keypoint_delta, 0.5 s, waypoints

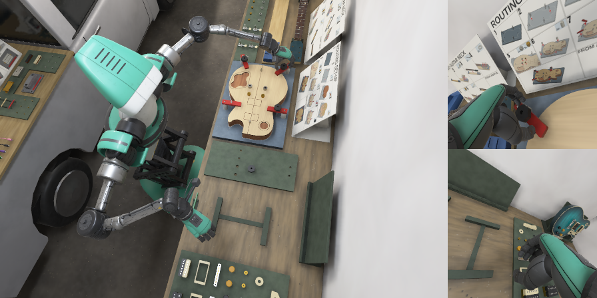R -155 1097 198, 0 100 1, 79 1 -62, 28, tips 15 25 124, 21 68 125, 4 69 125, -12 69 122, -27 71 109. L 229 1215 1064, 0 100 0, -98 0 -20, 55, tips 18 -14 124, 24 -84 125, 6 -84 126, -10 -40 66, -21 -39 60. Base. Camera 1303, -7 90 43, 100 8 0

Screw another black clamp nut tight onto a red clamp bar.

R500500501496499502503499497t500500501i499500500m500500500r500501500l500501500 L499501503495500498504500500t497503500i500501500m500502500r500500499l500500500 B500500500
